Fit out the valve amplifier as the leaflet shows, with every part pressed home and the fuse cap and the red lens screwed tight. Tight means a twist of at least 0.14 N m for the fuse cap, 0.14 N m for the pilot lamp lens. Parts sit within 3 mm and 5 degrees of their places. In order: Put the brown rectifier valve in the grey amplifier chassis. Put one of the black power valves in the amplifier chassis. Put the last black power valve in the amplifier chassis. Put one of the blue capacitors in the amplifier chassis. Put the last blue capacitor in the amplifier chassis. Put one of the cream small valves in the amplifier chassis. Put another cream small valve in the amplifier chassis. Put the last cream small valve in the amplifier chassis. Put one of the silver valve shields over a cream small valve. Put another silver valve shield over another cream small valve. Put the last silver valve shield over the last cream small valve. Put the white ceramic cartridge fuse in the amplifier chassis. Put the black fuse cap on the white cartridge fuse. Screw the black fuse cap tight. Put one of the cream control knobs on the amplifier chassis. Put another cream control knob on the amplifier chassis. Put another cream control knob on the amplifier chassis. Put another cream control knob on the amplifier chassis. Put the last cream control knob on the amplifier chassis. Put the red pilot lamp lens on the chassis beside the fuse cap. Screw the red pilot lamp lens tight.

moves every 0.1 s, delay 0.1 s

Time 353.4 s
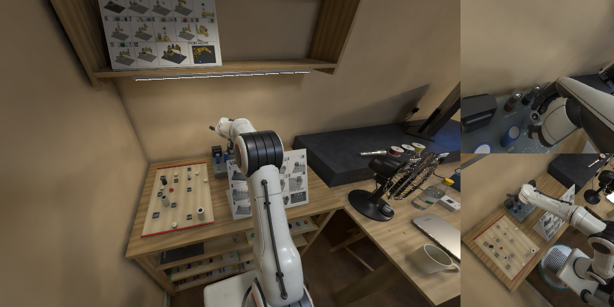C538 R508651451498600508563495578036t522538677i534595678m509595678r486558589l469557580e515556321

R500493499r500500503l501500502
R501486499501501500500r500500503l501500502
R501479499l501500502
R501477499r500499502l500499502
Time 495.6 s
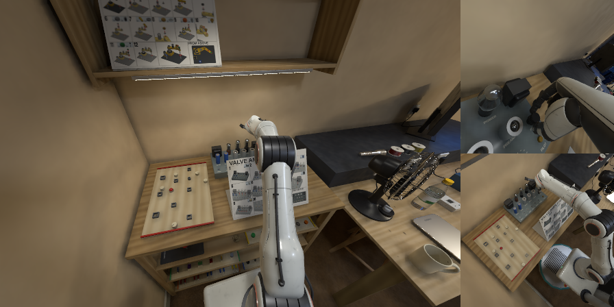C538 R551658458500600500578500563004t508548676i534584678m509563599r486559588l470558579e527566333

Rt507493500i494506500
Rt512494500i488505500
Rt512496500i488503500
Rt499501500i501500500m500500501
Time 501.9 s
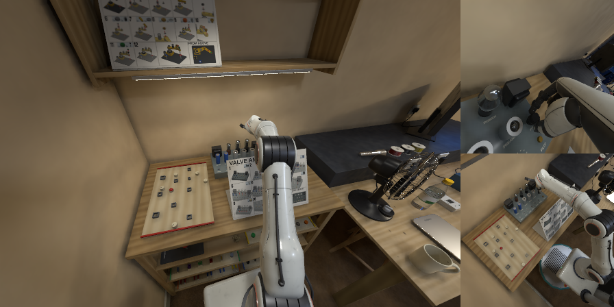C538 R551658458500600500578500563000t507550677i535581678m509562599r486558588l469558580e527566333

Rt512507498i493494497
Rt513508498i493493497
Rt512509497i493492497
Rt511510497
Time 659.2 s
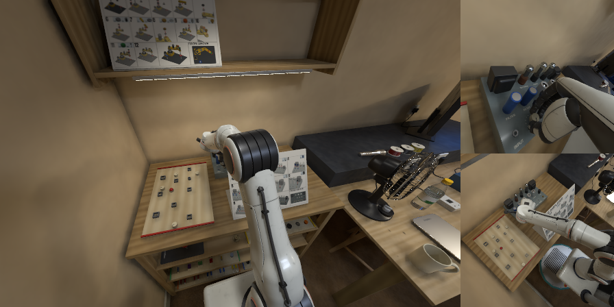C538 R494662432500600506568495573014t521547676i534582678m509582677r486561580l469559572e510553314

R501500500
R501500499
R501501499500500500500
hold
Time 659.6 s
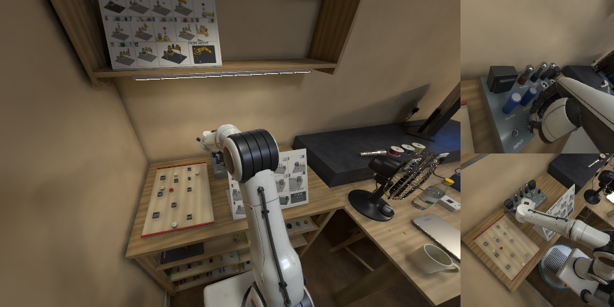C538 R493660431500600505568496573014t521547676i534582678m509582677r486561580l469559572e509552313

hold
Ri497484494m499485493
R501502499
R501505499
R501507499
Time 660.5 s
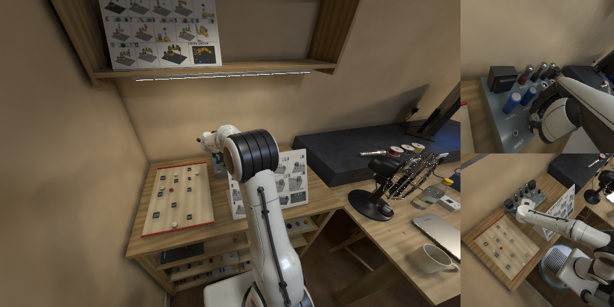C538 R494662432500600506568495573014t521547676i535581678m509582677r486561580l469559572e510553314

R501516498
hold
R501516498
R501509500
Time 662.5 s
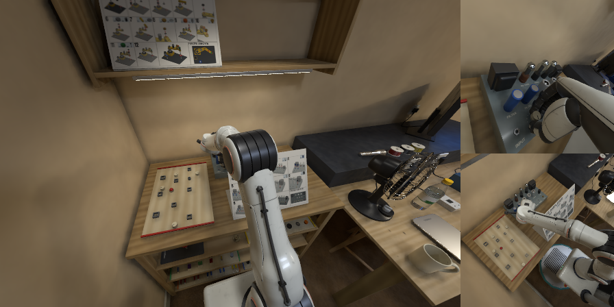C538 R495663433500600506569496573011t520548676i534581678m509581677r486561580l469559572e510553316

Rt501505499i499497499m500499500
Rt502508499i499495499m500497500r499500500l501500500
Rt502510498i499494498m499495499r499501498
Rl500501498
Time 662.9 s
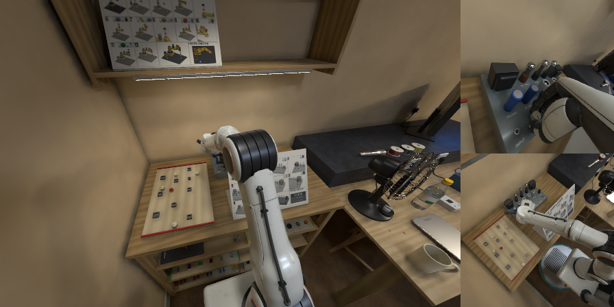C538 R494664431500600505568496573011t521548676i534581678m509581677r486560582l469559574e510554315

Rt502508499i499495499m500497499r500501498
R501506499t502506499i499496499m500498499
Rt501505499m500499499
R501505500t501504499i499497499m500499500
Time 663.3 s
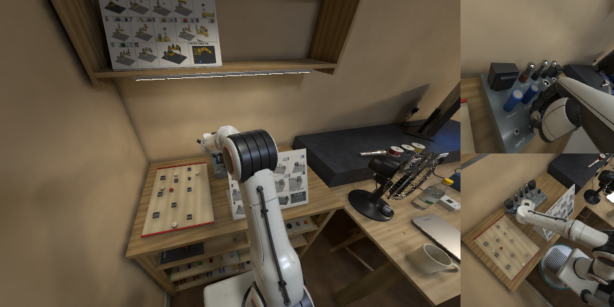C538 R494664431500600505568496573011t521548676i534581678m508581677r485561580l469560572e510554315

R501504499t501502499i499498499m501500500r500499502l501499502
R501503499r500498503l501498503
R501502499t501502500r500498504l501498504
R501500499t501504499i499497499m500499499
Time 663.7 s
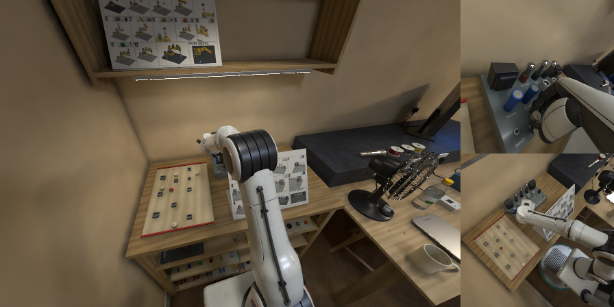C538 R493663431500600505568496573013t521548676i534581678m509581677r486560582l469558575e509552314

R501499500t501507499i499496499m500497499r500501500l501500500
R501497500r500501497l501501498
R501495499m500498500
R501494499t501506499i499497499r500501497l500501498
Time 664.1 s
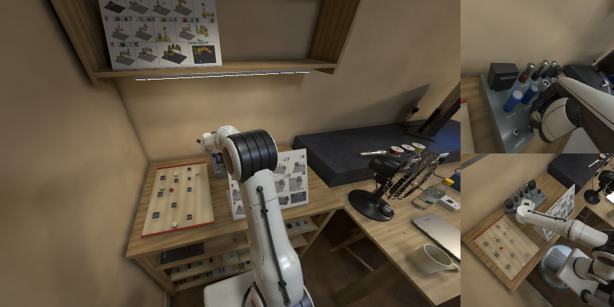C538 R493662431500600505568496573012t521547676i534581678m509581677r486560582l470558575e509552314

R500493499t500504499i499497499m500499500r500501499
R500493500t500502499i499498499r500500501l500500501
R500493500m500500499r500499503l501499503
R501494499t500501500r500498504l501499504
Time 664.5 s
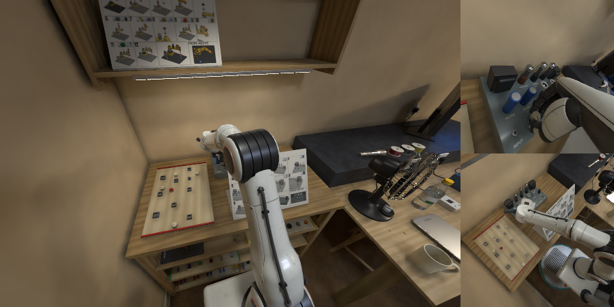C538 R493660431500600505568496573013t521547676i534582678m509581677r486560582l469558574e509552313

R501494499t500502500i500498500r500498504l501499504
R501495499t501505499i499497499m500498500
Rt501507498r500501499l500500499
Rt501505498r500501497
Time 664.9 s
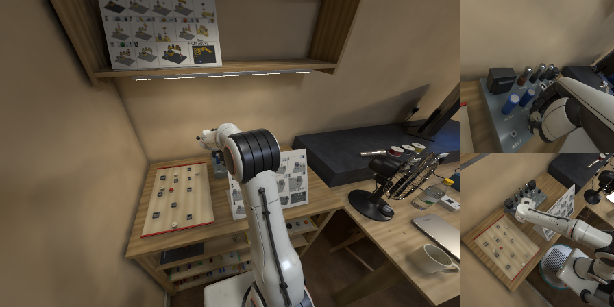C538 R493658431500600505568496573014t521547677i534581678m509582677r486558586l470557578e509551312

Rt500504499i500498500m500499500r500501498
Rt500503499
Rt500505499i500497499m500498499
Rt500504499
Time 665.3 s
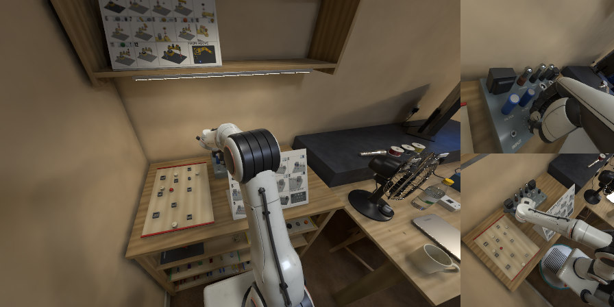C538 R493658431500600505568496573014t521547676i534582679m509582678r486559584l469557576e509551312

Ri499498499
Rt500503499
Rt500504499r500500501
R500499499
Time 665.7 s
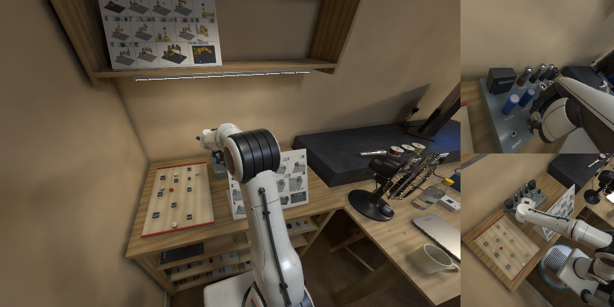C538 R493658431500600505568496573014t521547676i534582678m509582677r486559584l469557576e509551312

R498498498t501506499r499500499
R494497496500502500500l501501499
R488497492500503500500r500501498
R481497488500504500500t500505499
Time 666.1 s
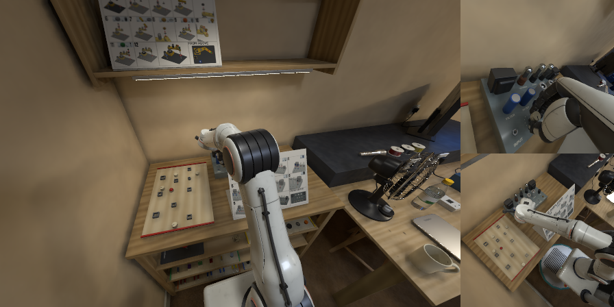C538 R491657430500600505570496571013t521547676i534582678m509582677r485559584l469558576e509551312

R477496484500506500500t500504499
R474496482500507500500t500503499r500499500
R473497482499508500500m500499499r500499501l500499501
R474498481499509500500t500502499r500499502l500499502
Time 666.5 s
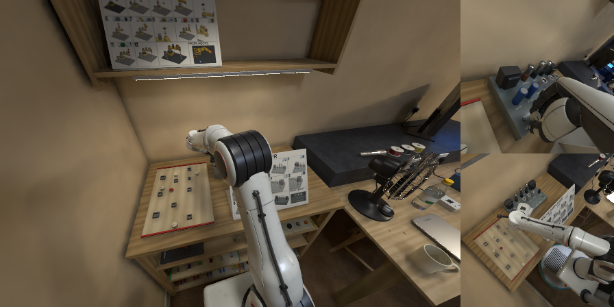C538 R481656423501600506576496565014t521547676i534582678m509582677r486559583l470558575e504551310

R476500481499509501500t500503499r500499502
R478502480499510501500t500505499m500498499
R478503480499511501500t500507498i500497499m499497499r499501499l501500499
R479504479498511500500t500508498i499496499r499501497l500501497
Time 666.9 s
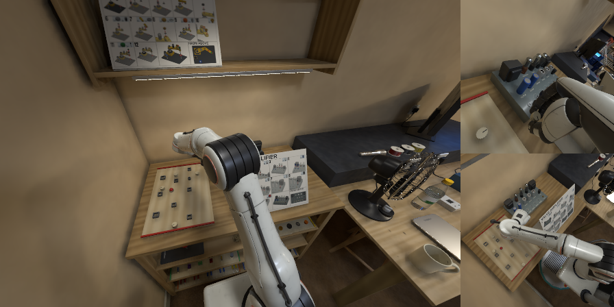C538 R472656416501600505584496554014t521547676i534582678m509582677r486558585l469557577e499553310

R480504480498511500500r500501496
R479504480499512501500i499496499r500501496l500501497
R479503480499512501500t501506499l500501498
R479504479499511501500r500502498
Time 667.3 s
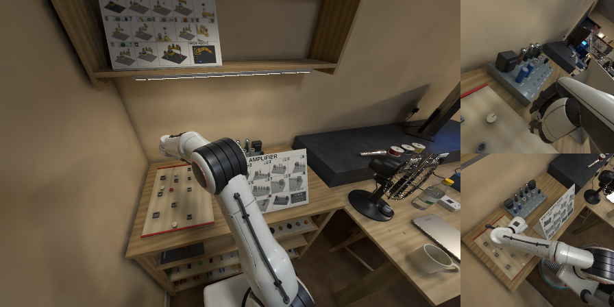C538 R461658406501600504593497537013t520548676i534582678m508582677r486560581l469558574e492556311

R479504479499511501500
R479504479498511501500t501505499i500497499r500501500l501500500
R479504480498511501500t501504499i500498499m500498499r500499501l501500501
R479504480499511501500t501503499r500499502l501499502
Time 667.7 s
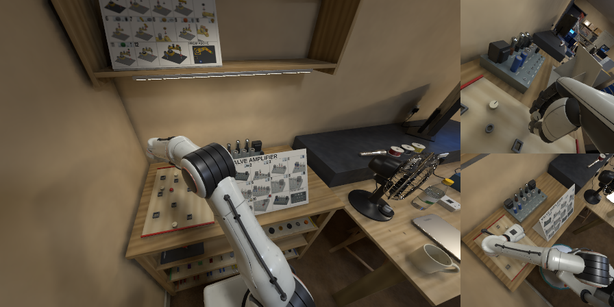C538 R451660397501600503598498520013t520547676i534581678m508581677r486561580l469559573e486560311

R480504480499511501500i499499500m501499500r500499503l501499503
R480504480499511501500t500503499r500499504l501499503
R480506480499511501500t500504499i499498500
R481507480499510501500i500497499m500498499r500499501
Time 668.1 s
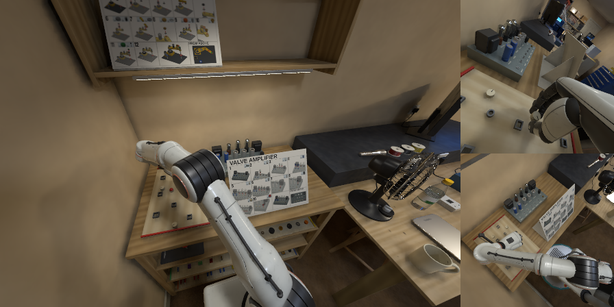C538 R442662389501600503600499503014t521547676i534582679m509582677r486559584l470558576e480565312

R485510483499508501500
R489512487499505501500t500503499i500498499
R493510491499503501500r500500501l500499501
R497507494
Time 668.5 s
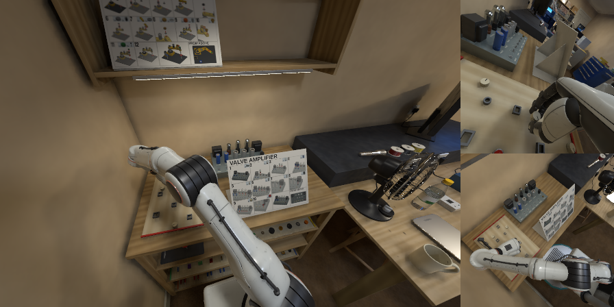C538 R435667382501600502600499493014t521547676i534581678m509582677r486559585l470558577e476570312

R500503497t500505499
R501502499t500506499i499497499m500497499r499500499l500501499
R501502500r499501497l500501498
R501504500l500501497
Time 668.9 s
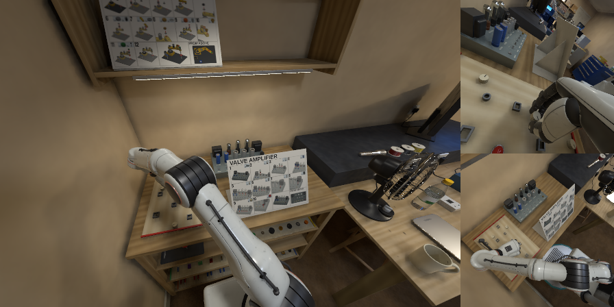C538 R435669381500600501600500492013t521547676i534581678m509582677r486559585l469557577e475571313

R501505499t501505499i499498499m499498499r500501498
R501506499t501504499l501500500
R501506499t500503499r500500501l501500501
R501505500i500498500m500499500r500499502l501499502
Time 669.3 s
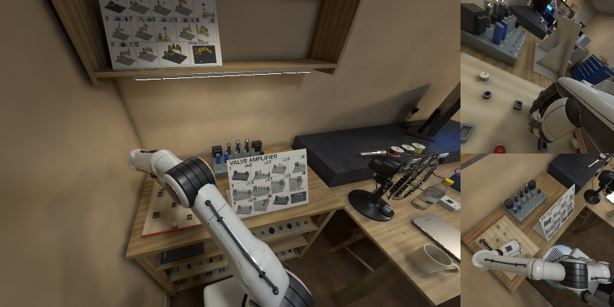C538 R435672381500600501600500492013t521547676i534582678m508581677r486560583l469558575e474572313

R501503499t500504499
R501501499t500505498m500498499l500500501
Rt500505499r500500499l500501500
Rt500504499
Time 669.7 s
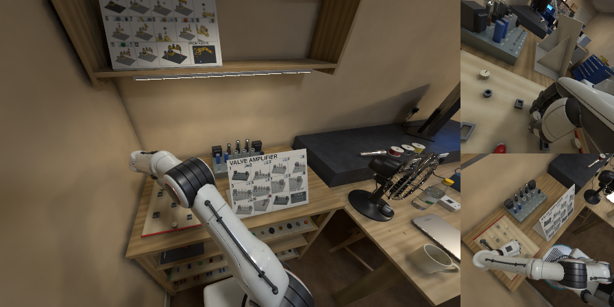C538 R435673381500600501600500492013t520547676i534582679m508582677r486559585l469557577e474572313

Ri499497499
hold
Rl501500499
hold
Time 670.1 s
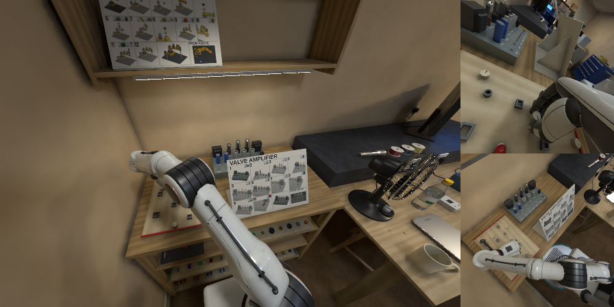C538 R435673381500600501600500492013t520547676i534582678m508582677r486559584l469558576e474572313

hold
R502500499t500502500i500499500m500499500
Rt500501500i501500500m500499500l500500501
R501500500t500499500i500501500m500501500
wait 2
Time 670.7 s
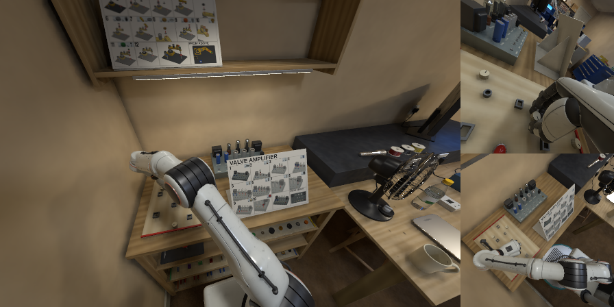C538 R435673381500600501600500492015t520546677i535582679m508582677r486559584l469558576e474572313

hold
hold
Ri500501500m500501500
Rt500499500i500502500m500502500
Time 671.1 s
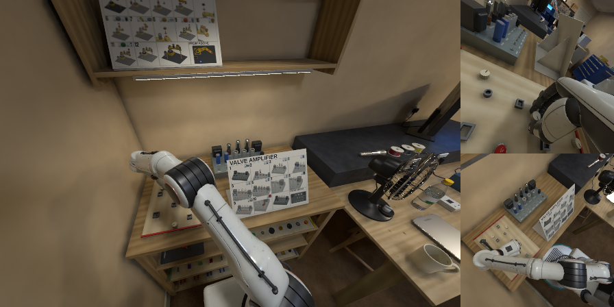C538 R435674381500600501600500492016t520545676i534583679m508583677r486559584l469558576e474573313

hold
Rm500502500r500500501
Ri500502500r500500502l500500501
hold
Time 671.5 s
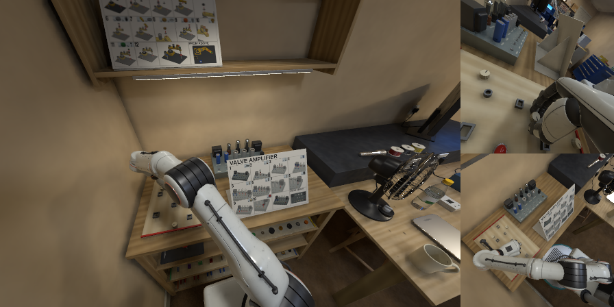C538 R435674381500600501600500492019t520544676i534585679m508585677r486559584l469558576e474573313

Rl500499501
hold
hold
hold
Rt501496500i500505500m500504500r500499501l501500501
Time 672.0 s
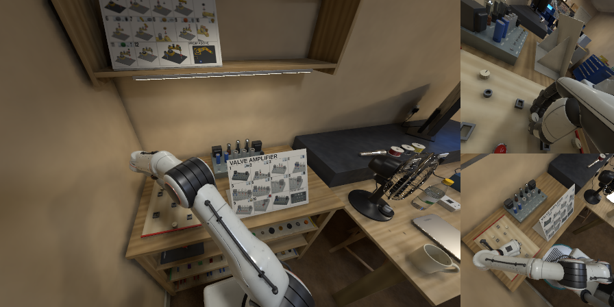C538 R435674381500600501600500492020t520544676i534587679m508586677r486559586l469557578e474573313

Rt501493500i500508499m500508500r500498504l501500502
Rt501494500r500498504
Rt500498500r500499504l500500502
Rr500500503l500500502
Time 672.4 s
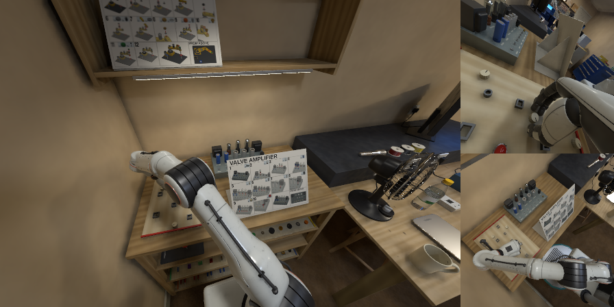C538 R435674381500600501600500492033t521539676i534593678m508592677r486557589l470557579e474573313

Rr500500503l500500502
Rr500500503l500500502
Rl500500502
R501497499
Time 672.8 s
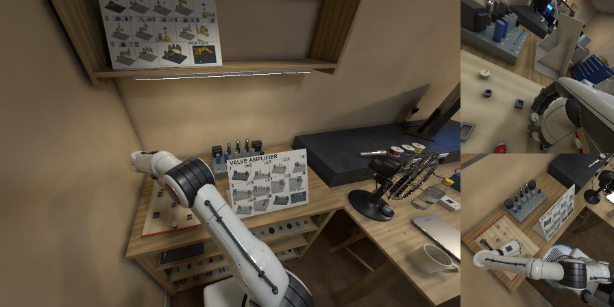C538 R435674381500600501600500492034t521539676i534594678m508593677r486557593l469557582e474573313

R501492499l501499501
R501488499l501499501
R501491499500498500500
R501495500500496500500l500499501
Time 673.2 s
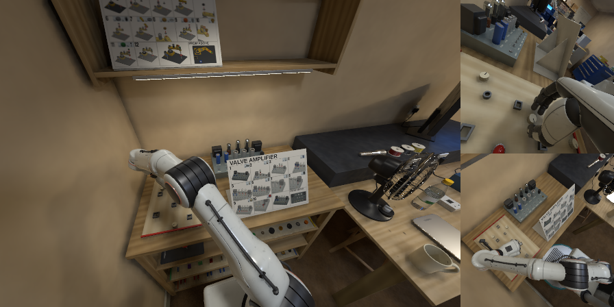C538 R435671381500600501600500492034t521539676i534594678m508593677r486557594l470556584e474571313

R501495500500492500500
R501492500500488500500
R501491499499486500500
R501491499499485499500
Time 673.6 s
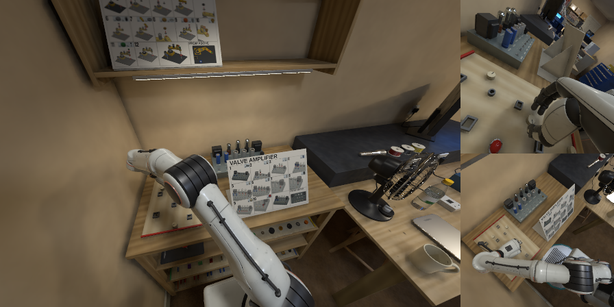C538 R435668381500600501600500507034t521539676i534594678m508594677r486557594l470555585e476568311

R501491499500484499500
R501492499500483500500
R502495500500483500500
R501497500500484500500
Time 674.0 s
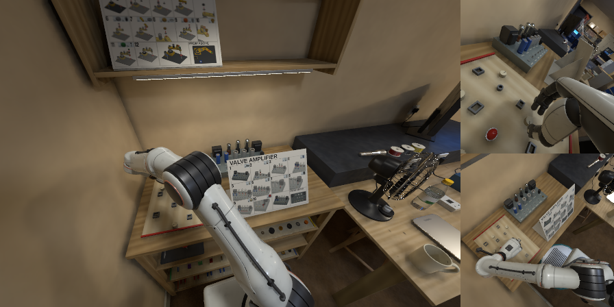C538 R434666381501600500596500528034t521539676i534594678m508594677r486557594l470555585e478562306

R501498499500484500500
R501498499501484500500
R501499499501483500500
R501498499500484501500
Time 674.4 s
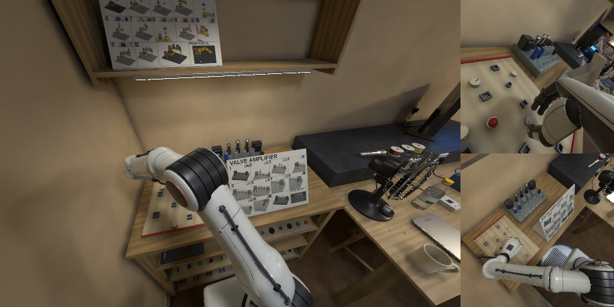C538 R434665381501600500586499551034t521539676i534594678m508594677r486557594l470555585e482557302

R502498499500484501500
R502498499501484500500
R501498499501484500500
R501498499500484500500
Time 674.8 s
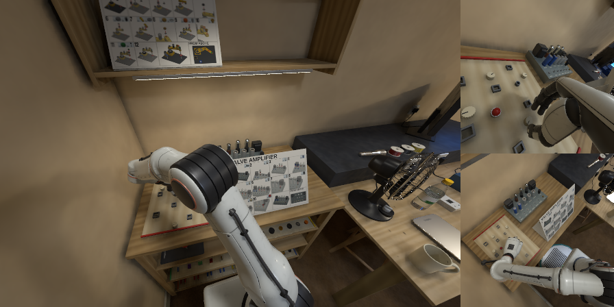C538 R434665381501600500568499573034t521539676i534594678m508594677r486557594l470555585e487552298

R502498500500484501500
R502499500500484501500
R501498499501484501500
R501498499501484500500
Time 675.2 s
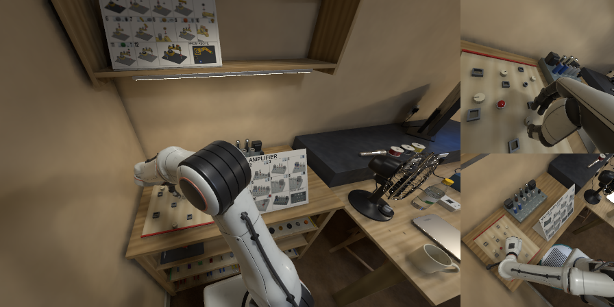C538 R434665381501600500548500588034t521539676i534594678m508594677r486557594l470555585e492548295

R501498499500483500500
R501498499500483501500
R502499499500484501500
R502499500501484501500
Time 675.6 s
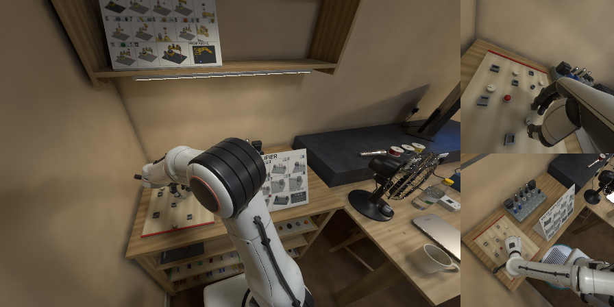C538 R434665381501600500524500597034t521539676i534594678m508594677r486557594l470555585e497545292

R501498500501484501500
R501498499500484500500
R502499499500484500500
R502499500500484501500
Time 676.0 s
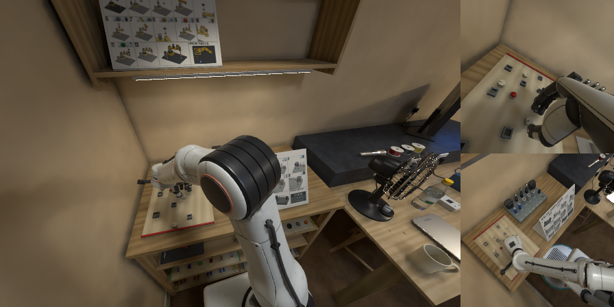C538 R434665381501600500499500600034t521539676i534594678m508594677r486557594l470555585e502543290

R502498500500484501500
R501498500500484501500
R501500499500484501500
R502500499500483501500
